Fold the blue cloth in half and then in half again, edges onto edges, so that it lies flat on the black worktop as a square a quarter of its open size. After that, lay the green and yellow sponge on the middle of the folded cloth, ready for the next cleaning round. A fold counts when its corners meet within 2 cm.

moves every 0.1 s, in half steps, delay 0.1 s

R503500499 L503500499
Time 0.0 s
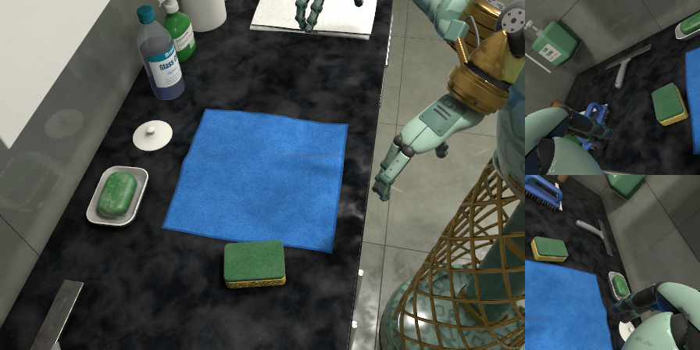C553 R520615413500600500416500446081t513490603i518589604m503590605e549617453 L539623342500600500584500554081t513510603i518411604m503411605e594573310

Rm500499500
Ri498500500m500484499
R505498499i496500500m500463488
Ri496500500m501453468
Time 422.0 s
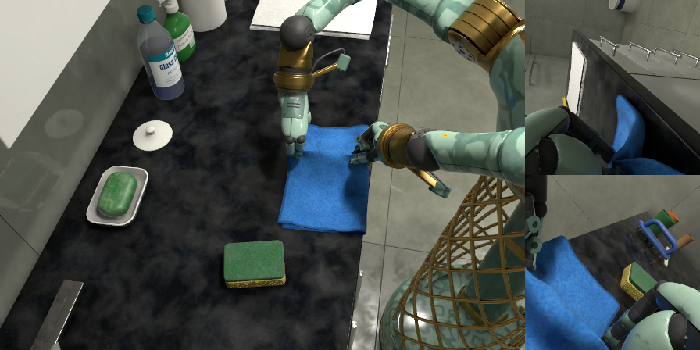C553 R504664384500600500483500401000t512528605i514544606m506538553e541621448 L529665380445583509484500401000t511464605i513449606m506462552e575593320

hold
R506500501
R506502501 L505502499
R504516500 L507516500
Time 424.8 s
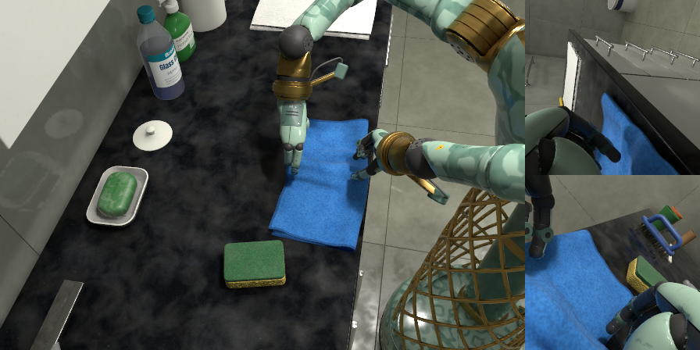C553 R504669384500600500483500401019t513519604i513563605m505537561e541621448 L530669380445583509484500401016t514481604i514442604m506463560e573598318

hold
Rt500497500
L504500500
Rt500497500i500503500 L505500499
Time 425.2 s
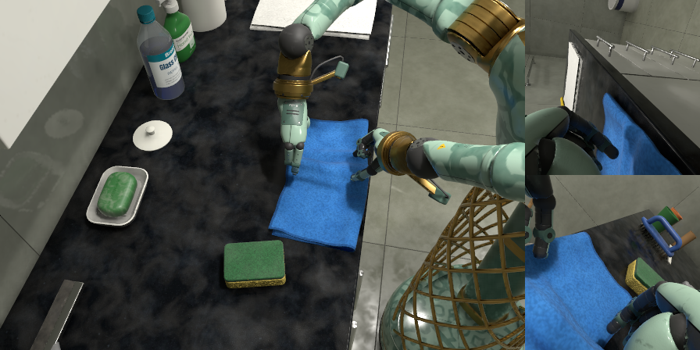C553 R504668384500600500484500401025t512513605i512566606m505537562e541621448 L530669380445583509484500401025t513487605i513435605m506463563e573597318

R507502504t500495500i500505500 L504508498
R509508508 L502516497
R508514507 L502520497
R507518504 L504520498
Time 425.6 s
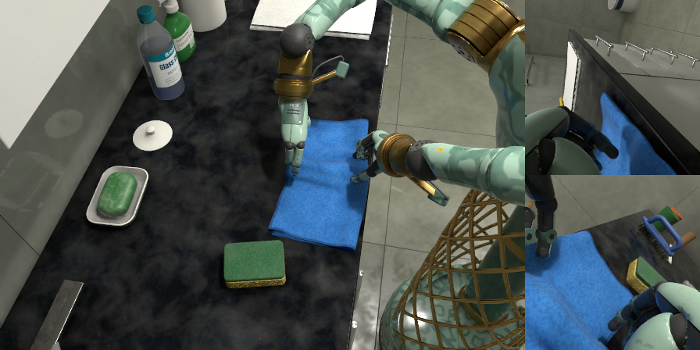C553 R504669385500600500484500401031t512509604i512570606m505537562e542623449 L530670380445583509484500401026t513487605i513435605m506463563e573599318

R504522500 L505520499
R505522499 L504520500
R504522500 L503518499
R504520500 L505516499
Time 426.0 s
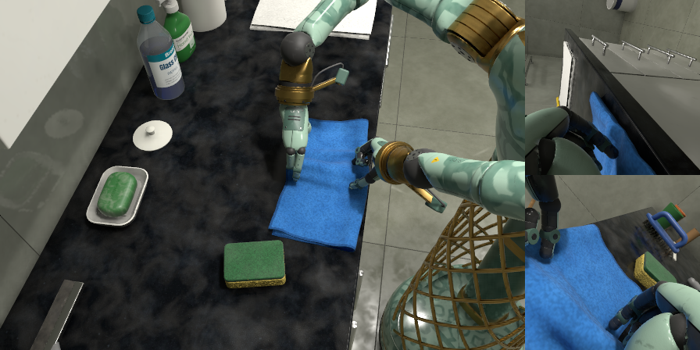C553 R505674385500600500484500401032t512508604i512570606m505537562e542623449 L529675380445583509484500401026t513487605i513435605m506463563e571603317

R504510500 L505512499
hold
L503506499
hold
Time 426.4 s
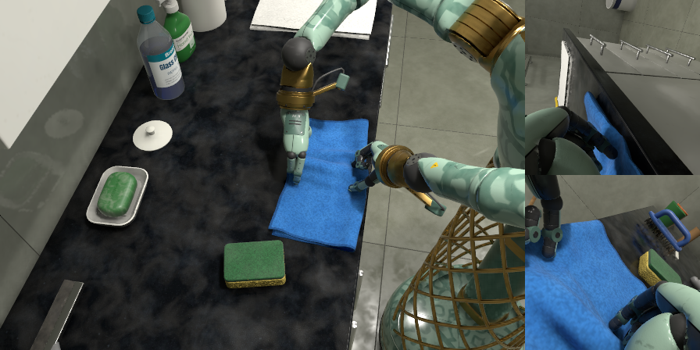C553 R505676385499600500484500401033t512508604i512570606m505537562e542622449 L530676380444583509484500401026t511487604i512435605m506463563e571605316

Rt501496500i501504499 Lt503504500i501495500
Rt501486500i501515499 Lt504511500i502489500
Rt501477497i502523497 Lt504512500i502487500
Rt501477495i502522495 Lt504512500i502488500
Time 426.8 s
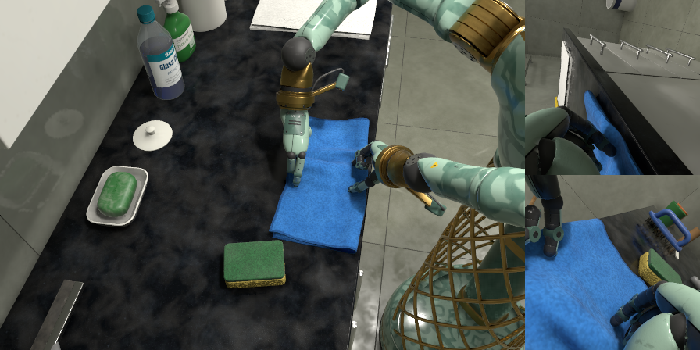C553 R505676385499600500484500401045t512501605i513580605m505537562e542622448 L530676380445583509484500401032t511491604i512430605m506463563e571605317

Rt502483494i502514494 Lt504511500i502490500
Rt501490495i500505497 Lt504509499i502490499
Rt500498499i499498501 Lt504508499i502490499
Rt500506503i498495502 Lt504506499
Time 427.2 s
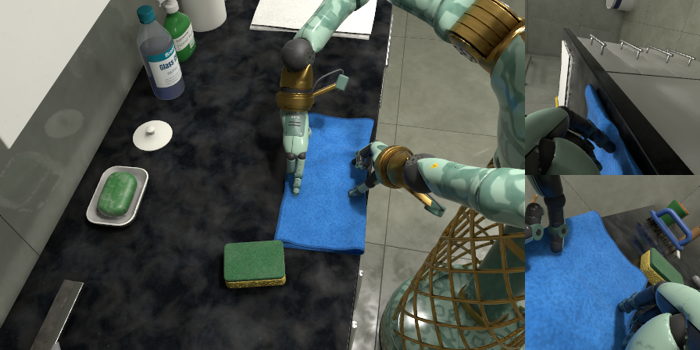C553 R505676385500600500484500401073t514480599i514594602m505537562e542622448 L529676379445583509484500401040t512497604i513427605m506463563e571605317

R504496500t500509504i499495502 L504504500
R504486500i499496502 L504492500t504505500
R504476500t499505502i500497501 L504480500t504504500i502491500
R504470500t499502501i500499500 L504474500t501501500i500499500
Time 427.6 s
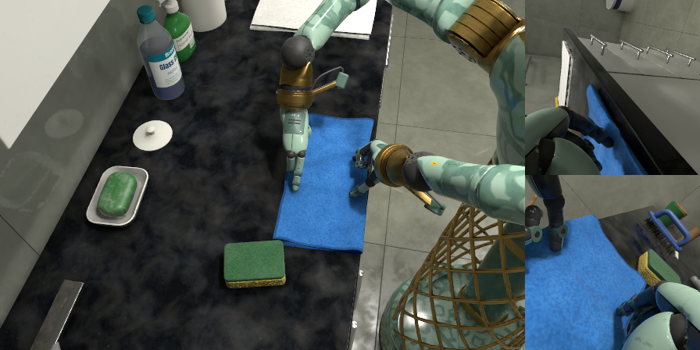C553 R504675386500600500483500401062t514488602i513588604m505537562e542623449 L529675380445583509484500401047t515501604i514419605m506463563e571604317

R505472499i500501500 L505474499t498492501i499510501m500500499
R507484500 L506482497t498487501i499516501m500500497
R507494500 Lt498496500i499503500m499500500
Lt498499500i499501500m500500501
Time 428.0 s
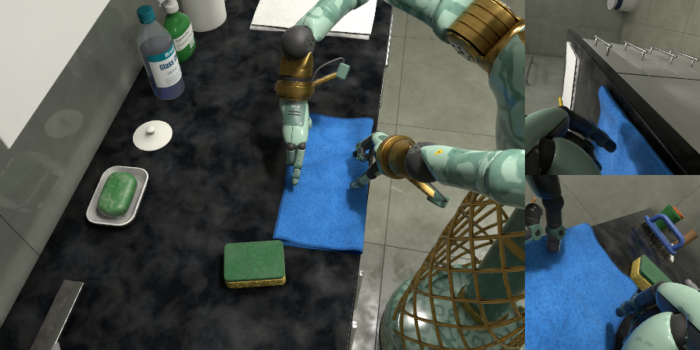C553 R505670386500600500484500401061t513489603i513589604m505537562e543623449 L530670380445583509484500401035t514493605i513429606m506463561e572599318

Lt499503499i499496499
Rt500504501i500496501 Lt500498500i500503500
Rt500512501i500489501 Lt500497500i500504500
Rt500511501i500487501 Lt500495500i500505500
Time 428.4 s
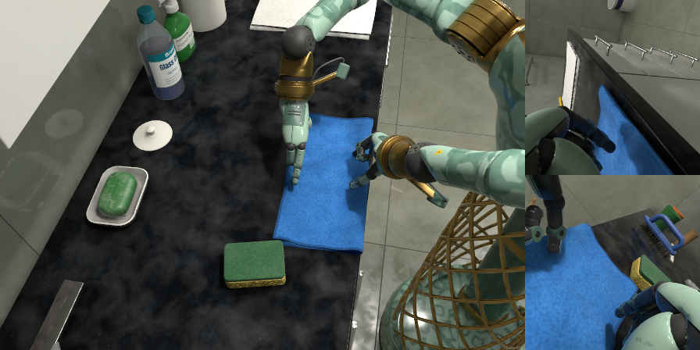C553 R505670386500600500484500401057t513492604i513586605m505537562e543623449 L529670380445583509484500401036t513494605i513428605m506463562e573599318

Rt500513500i500487500 Li500504500
Rt500512500i500487500 Lt500496500i500504500
Rt500511500i500494500 Lt499500500i500501500
Rt500506500i500495500 Lt500495500i500505500m500500499
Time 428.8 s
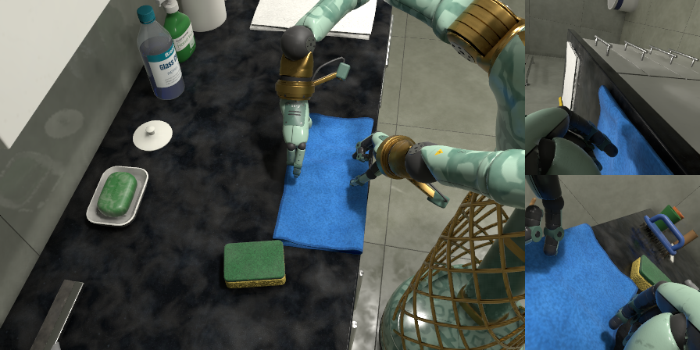C553 R505670386500600500484500401033t513507605i513569605m505537562e543624449 L530670380445583509484500401029t513489605i513433605m506463562e573599318

Rt500504500 Lt500498500i500501500m499500500
Rt500501500i500496500m500500499 Lt500497500i500504500
Ri500499500m499500500 Lt499500500i500499500
R504500498t500502500i500497500m500500499 L505502499t499500500
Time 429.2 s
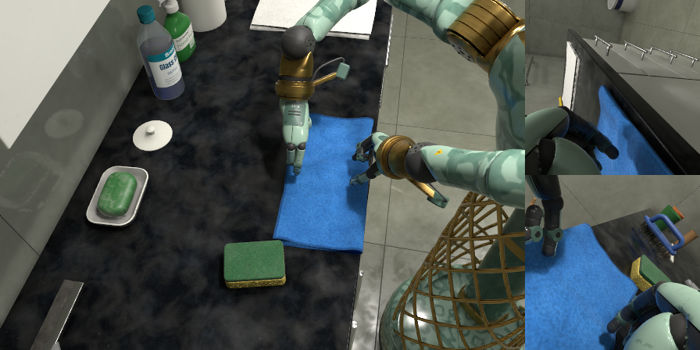C553 R505670386500600500484500401026t513512605i513565605m505537562e543623449 L529670380445583509484500401025t513487605i513436606m505463562e572599318

R500504488t500501500i500501500m500500501 L505508496t500501500
R497510482 L502516492t501500500
R499516486i500501500 L501520494
R501520494 L504520498
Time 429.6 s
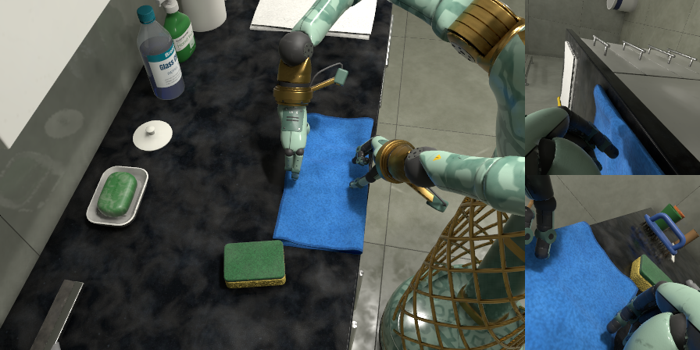C553 R504672383500600500484500401025t513513605i513566605m505537563e540620448 L529673379445583509484500401026t513487605i513434606m505463562e572601317

R504520500 L504518500
R506520501 L504516500
L505510499
R506504501
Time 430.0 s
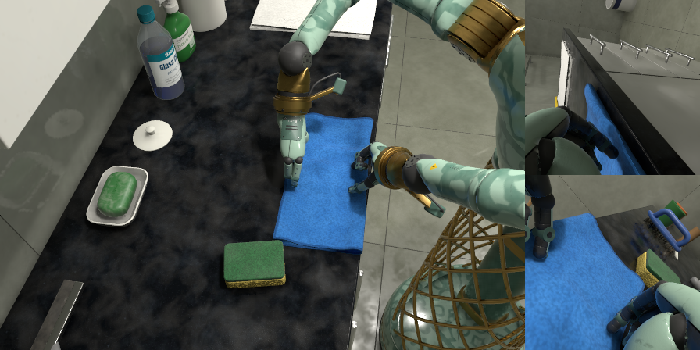C553 R503676383499600500484500401025t512513604i513565605m505537563e539618446 L529676379445583509484500401026t512487605i512435605m505463562e571605316

hold
L503506499
Rt501504500i500496500 Lt501496500i500505500
Rt501505500i500495500 Lt501495500
Li501506500
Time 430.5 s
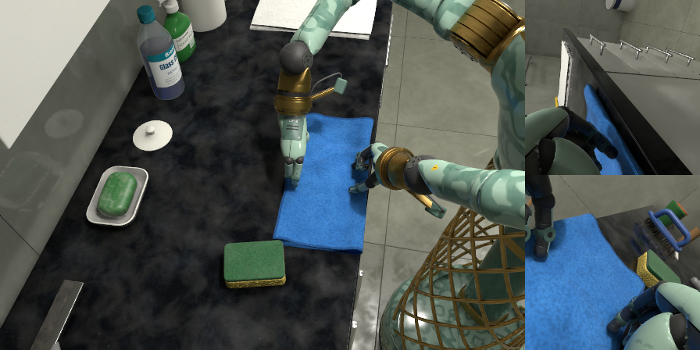C553 R504676383499600500484500401025t512513604i513565605m505537563e539618446 L530676379445583509484500401025t511487604i512435605m505463562e571605316

R503504499t500505500i500495500 L501504498t502495500i501506500
Ri500495500 Lt502495500i501506500
Rt500505500i500495500 Li501506500
Ri500495500 Lt502496500i501507500
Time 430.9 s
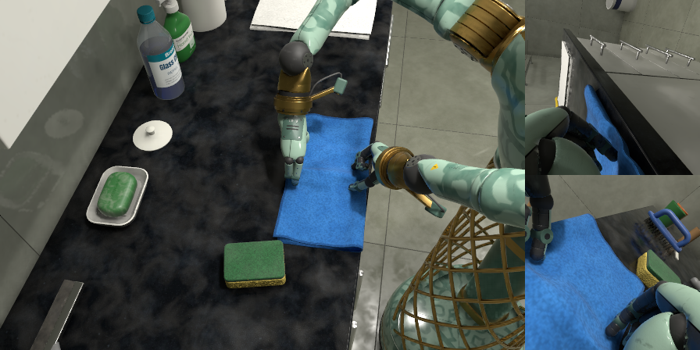C553 R504676383500600500484500401020t512516605i512561605m505537563e538617446 L530676379445583509484500401019t511482604i512438606m505464562e571605316

Rt500505500i500495500 Lt502495500
Rt500505500i500494500 Li501507500
Rt501506500i501494500 Lt501495500i501508500
Rt501506500i501494500 Lt501495500i501508499
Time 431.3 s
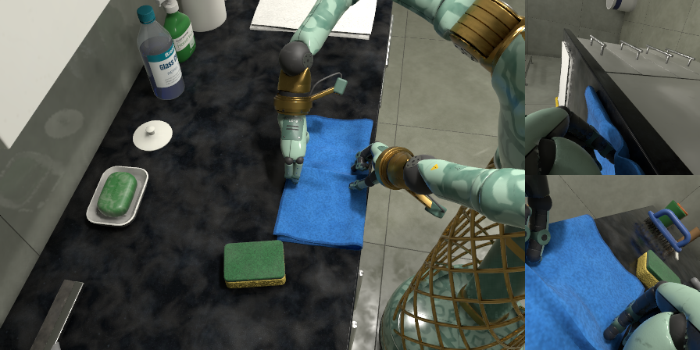C553 R504676383499600500484500401014t512520605i512557606m505537563e538617446 L530676379445583510484500401014t512479605i512441606m505464562e571605316

Rt501506500i501493500 L501506498t501495500i501509499
Rt500506500i500493500 Lt501495500i501509499
Rt500506499i500493499 Lt501495500
Rt500507499i501492499 Lt501494500i501508500
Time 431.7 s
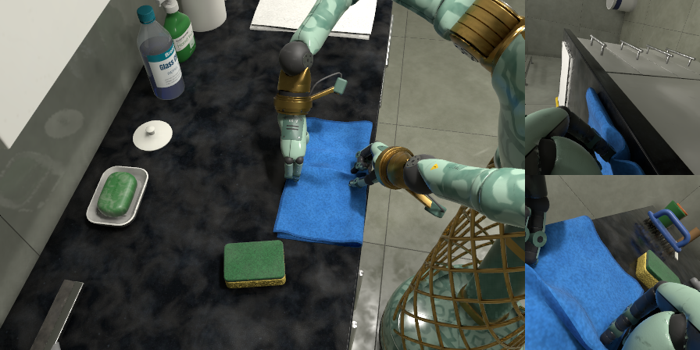C553 R504675383499600500484500401006t513525605i513551606m505537563e538617446 L530676379445583510484500401007t511474605i513447606m505463562e571605316

Rt500506500i501492499 Lt501494499i500503499
Lt501493500i500502499
Rt501503499i501496499 Lt501493499i500502498
Rt501509497i502491497m500500499 Lt501492499
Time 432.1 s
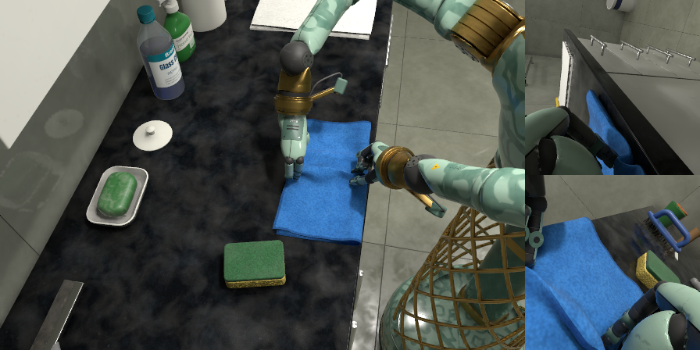C553 R504675383499600500484500401001t512528606i513546606m505537563e538617446 L530676379445583510484501401002t511471605i513450607m505463562e571605316

Rt501513496i502487495m500500497 Lt502491499
Rt501514496i502488495 Lt502494498i502512497
R504504500t501514496i502489496m500500497 Lt503491496i503516496m501500498
Rm500500497 Lt503489495i503518495m501500497
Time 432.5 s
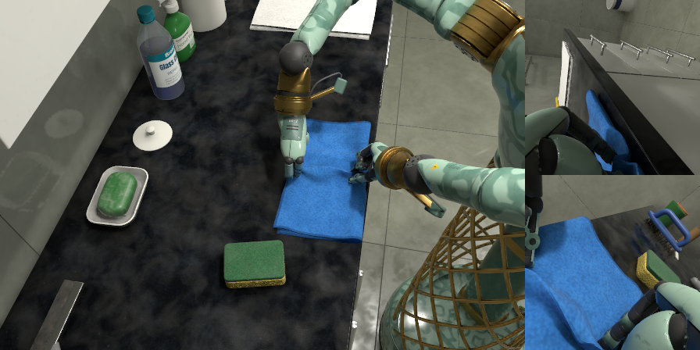C553 R504676383500600500484500401000t513529605i514542605m505537561e538617446 L530676379445583510484500401000t510467605i513448606m505463562e571605316

Lt503488496
Rm500500497 Lm500500497
hold
Rm500500497 Lm500500497
hold
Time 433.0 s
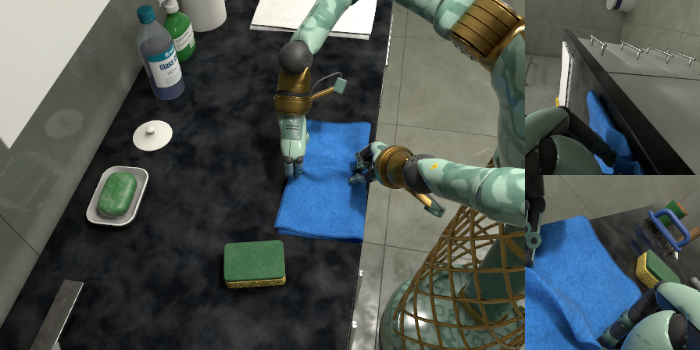C553 R503676383499600500484500401000t513530605i516543606m505537556e538617446 L529676379445583510484501401000t511469605i513452606m505463558e571605316

Rm500500498 Lm500500497
Rm500501498
Lm500500498
Lm500500498
hold
Lm500499498
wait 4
R504502500 L502504497
R504490500 L502492497
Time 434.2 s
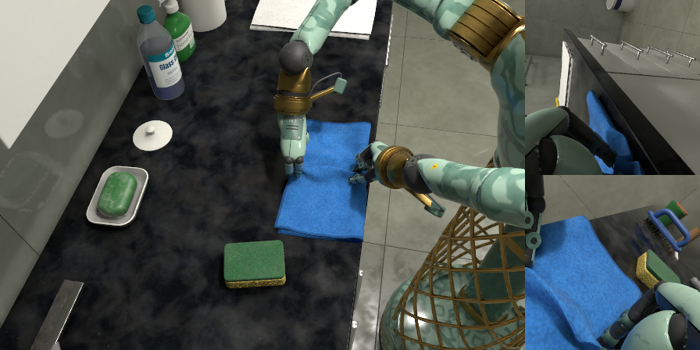C553 R504676383499600500484500401000t513530605i516543606m505538553e538617446 L529676379445583510484501401000t511469605i513452606m506462552e571605316

R505476499 L502478497
R507460500 L503462499
R511452502 L504454500
R511458502 L506460501
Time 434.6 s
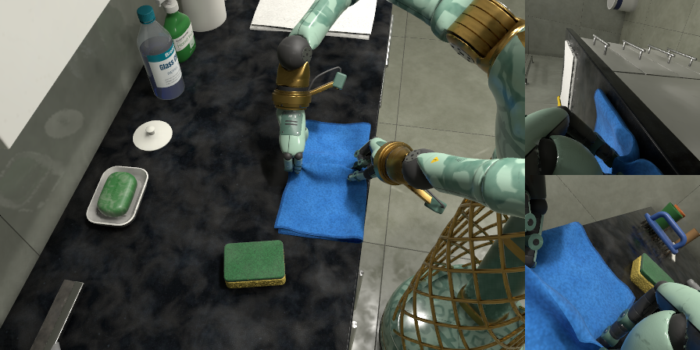C553 R503671382500600500484500401000t514530605i516543606m505538553e540619447 L529671379445583509484500401000t511469605i514453606m506462552e572600317

R509470501 L504472500
R507484500 L503486499
hold
R503500499
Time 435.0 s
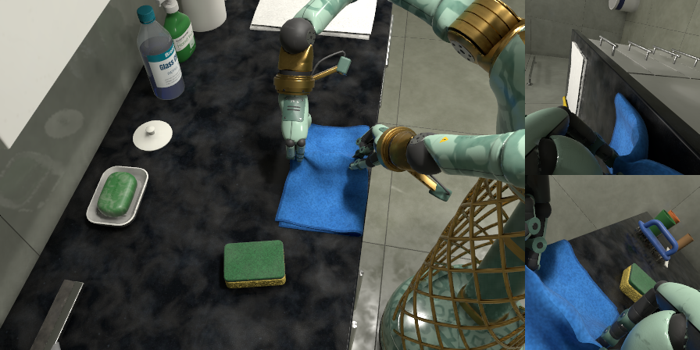C553 R504664383500600500484500401000t514530605i516543606m505538553e541620448 L529665379445583509484500401000t511469605i514453606m506462552e575593320

L504500498
hold
R504502500 L505502499
R504510500 L507512500
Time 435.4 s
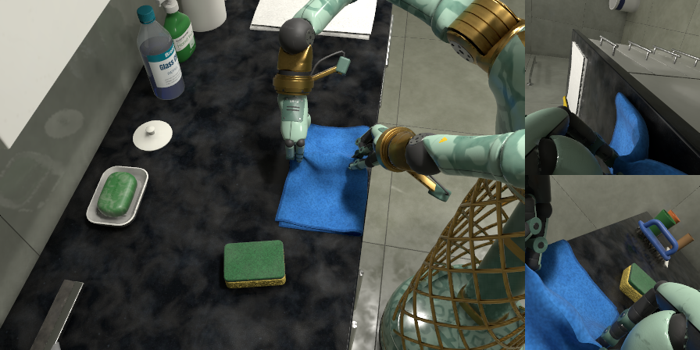C553 R504664383500600500484500401000t514530605i516543606m505538553e541620448 L529665379445583509484500401000t511469605i514453606m506462552e575593320

R505522499 L507524500
R505530499 L506530497
R503530499 L506530497
R504528500 L508528498
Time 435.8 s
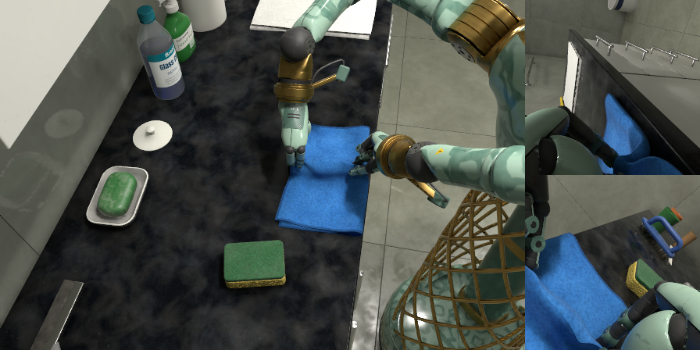C553 R504669383500600500484500401000t514530605i516543606m505538553e540619448 L529670379445583509484500401000t511469605i514453606m506462552e573597318

R504526500 L510528499
R506522501 L509526501
R504518500 L505522499
R504512500 L504514500
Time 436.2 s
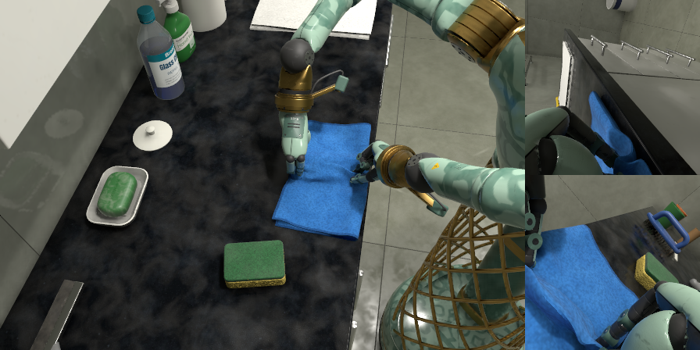C553 R504675383500600500484500401000t514530605i516543605m505538553e540619447 L530675379445583509484500401000t511469605i514453606m506462552e571604315

L503508499
hold
hold
Lt503488496
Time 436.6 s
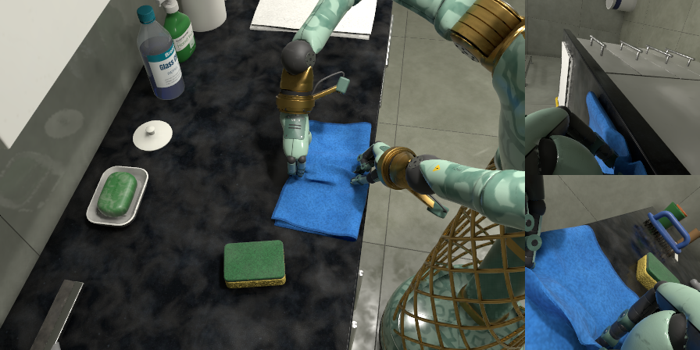C553 R505675382499600499484499401000t514530605i516542605m505538553e539618446 L530676379444583509484500401000t511469605i513453606m506462552e571605315

Rt500505498i499498499m500500502 Lt502495498i501505498m500500502
Rt499490500i497515501m500500505 Lt502510500i500490500m500501505
Rt499480499i497526500m500499508 Lt502519500i499480500m500502507
Rt500479499i498530499 Lt502521499i499478499m500501507
Ri498528497m500499504 Lt503518499i500478499
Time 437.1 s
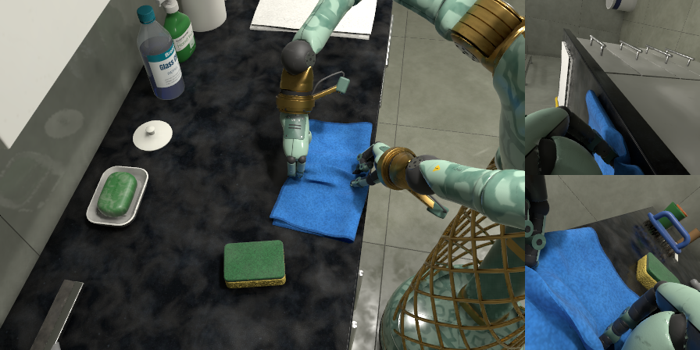C553 R505675382500600500484500401009t513522605i514550606m505537558e539618446 L530676379445583509484500401008t511476605i513448605m506463557e571605316

Rt500491499i499522497m500500502 Lt503513498i501483498
Rt500495500i499515498 Lt503509499i501488499m500500502
Ri499509499 Lt503508499
Lt503504501i501498501
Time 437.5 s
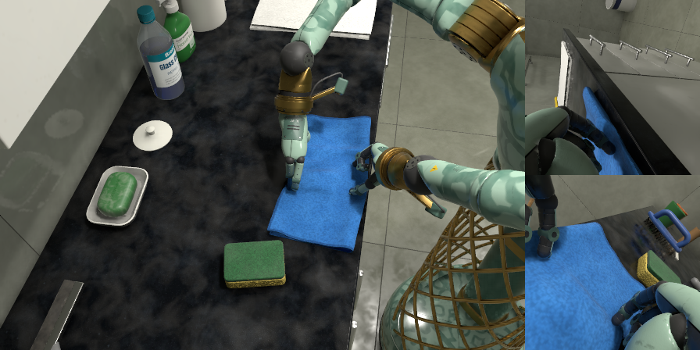C553 R504676383500600500484499401036t513508604i513577603m505537562e539618446 L530676379445583509484500401033t511491603i512428604m506464562e571605315

Ri500496502 Lt502494501i501508501m500500499
Rt500501501i501492503 Lt501489501i501513501m500500497
Rt500507500i501487502m500500499 Lt502488500i501513500
Rt501511500i501486501m500500497 Lm500500497
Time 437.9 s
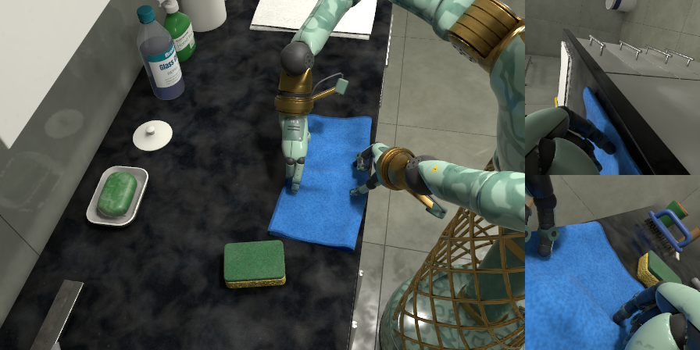C553 R504676383500600500484500401038t512506604i512578604m505537562e539618446 L530676379445583509484500401030t511490604i512431605m506464561e571605315

R504498500t501511499i501489500 L504500498m500500497
R503486499t501509499i501492500m500500497 L502486497t501497500
R503470499i500495500m500500497 L501472498m500500497
R505462499t499492501i499506500m500500503 L504464500t500506501i500494501m500500505
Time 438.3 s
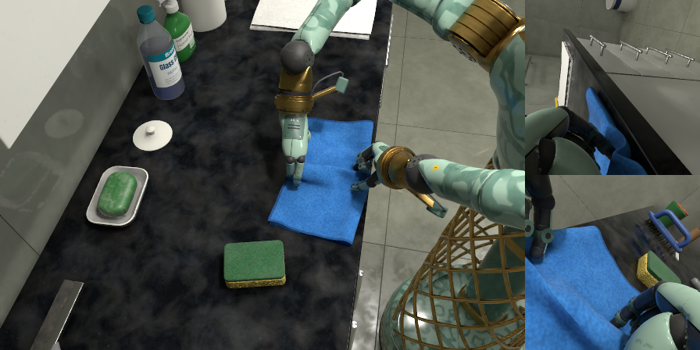C553 R504675383500600500484500401021t513517604i514564605m505537559e539618447 L530675378445583509484500401018t513482604i513440605m506464558e571604315

R507466500t499490501i499508500 L507466500t500509501i499491501
R509480501m500500504 L507480500t500508500
R506492501 L505494499
hold
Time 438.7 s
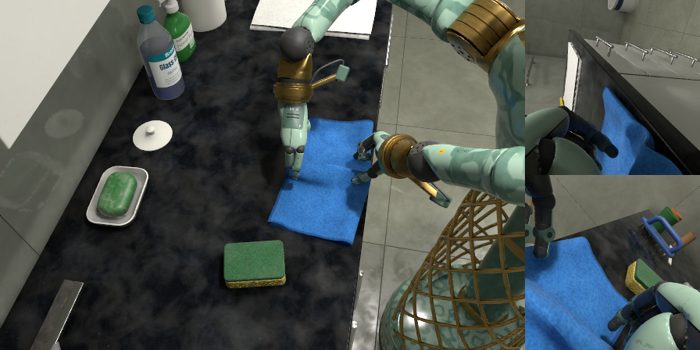C553 R504668383500600500484500401030t512510605i513569605m505537562e540620448 L530668379445583509484500401028t513488605i513433606m506464562e573597317

Ri500501500
hold
hold
R506504501t500505500i500495500 L501506498t500497500i500502499
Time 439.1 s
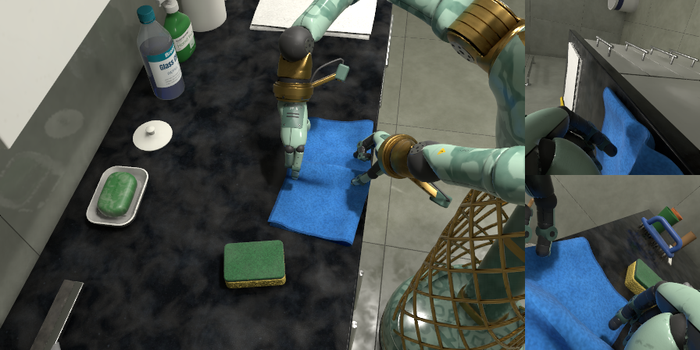C553 R504668383500600500484500401032t512509605i513570605m505537562e540619448 L530669379445583509484500401030t513490604i512431606m506464563e573597317

R505510503 L499512497t501493500i501506499m500500498
R503516502i500495500 L501518498t500498500i500501500m499500500
R503520502t500501500i500498500 L504520498t500494500i500505500m500500499
R504520500t501505499i501494499m500500499 L504522498t500501500i500499500m500500501
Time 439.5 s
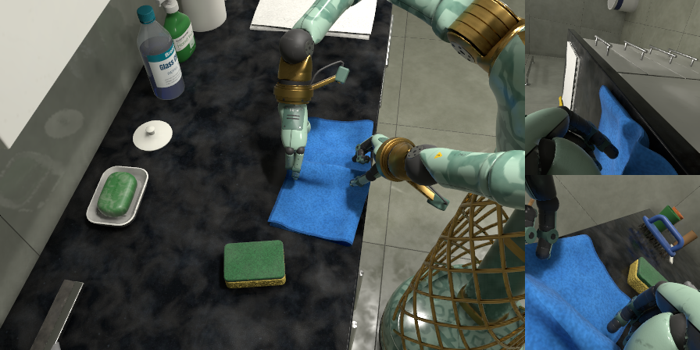C553 R504670383500600500484500401026t512513605i513566605m505537562e540620448 L529671378445583509484500401024t513486604i513435605m505464562e573599317

R504520500t500501500i500498500m500500501 L504522498
R504520500t500505500i500495500m500500499 L505520499
R504516500t500500501i500502500m500500501 L505518499
R506510501 L504512500t500501500
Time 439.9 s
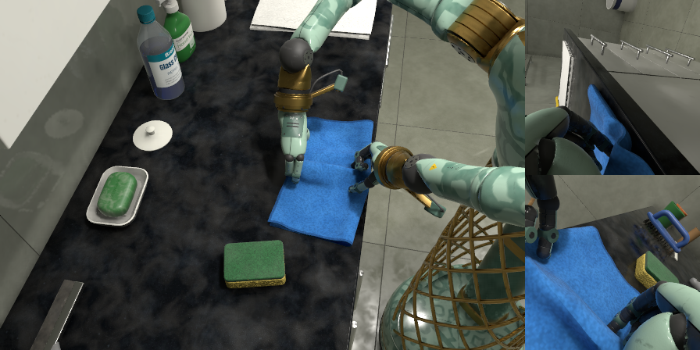C553 R504675383500600500484500401021t513515604i513562605m505537562e540619447 L529675378445583509484500401025t513486604i513434605m505464562e571604316

Rt500499500
Ri500502501
Rt502498500 Li501500501
Rt502498500 Lt502501501
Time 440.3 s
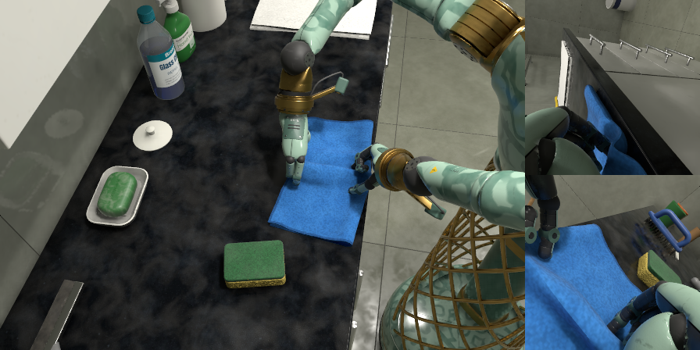C553 R504676383500600500484500401021t511516604i513563605m505537563e539618447 L529676378445583509484500401025t511486604i512435605m505464562e571605316

Rt502494500i499505500 Lt502506501i501495501
Rt502484500i499515500 Lt503516500i501484500
Rt502473498i500527498 Lt503524498i502475498
Rt502467494i501531493 Lt504523497i503476497
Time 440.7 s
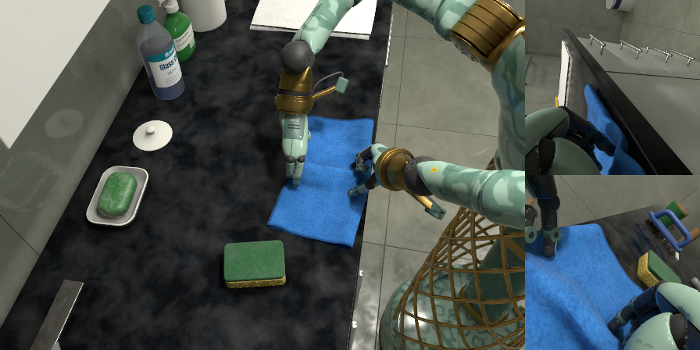C553 R504676383499600500484500401033t513508605i512572606m505537563e539618447 L529676378445583509484500401037t511495605i512427606m505464562e571605316

R503504499t502472492i502524491 Lt504518497i503483496
Rt501481492i502513493 Lt505512497
Rt500492495i500499500
Rt498507503i499493503 Lt503503499i501503501
